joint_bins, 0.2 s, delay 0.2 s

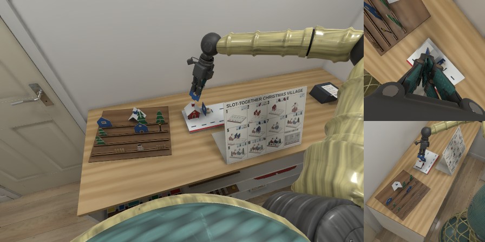R joints 116 64 56 106 105 68 15, 715 -371 208, 7 19 -98, 36 -92 -15, 2. Torso joints 744. Base. Head -24 49. Camera 122 -32 740, 61 -26 -75, -40 -92 0

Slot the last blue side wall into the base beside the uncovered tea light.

125 137 124 120 131 124 132 0 128 128 128 128 128 128
